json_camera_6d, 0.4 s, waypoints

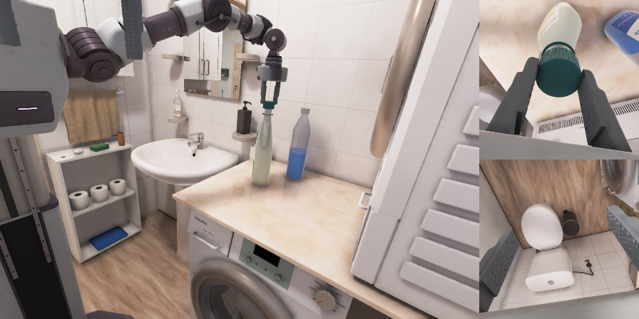R -168 -127 233, -7 93 35, 58 -25 77, 104. L 118 -227 884, -7 93 35, 94 -5 33, 44. Camera 1332, 7 -93 -35
{"right": {"position": [-0.168, -0.127, 0.233], "rotation": [-0.810, -0.264, 0.524, 0.582, -0.248, 0.775], "gripper": 0.104}, "left": {"position": [0.118, -0.227, 0.884], "rotation": [-0.329, -0.358, 0.874, 0.941, -0.052, 0.333], "gripper": 0.044}}

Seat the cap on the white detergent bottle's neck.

{"right": {"position": [-0.168, -0.127, 0.233], "rotation": [-0.810, -0.262, 0.525, 0.582, -0.248, 0.774], "gripper": 0.104}, "left": {"position": [0.117, -0.211, 0.890], "rotation": [-0.329, -0.357, 0.874, 0.941, -0.052, 0.333], "gripper": 0.030}}
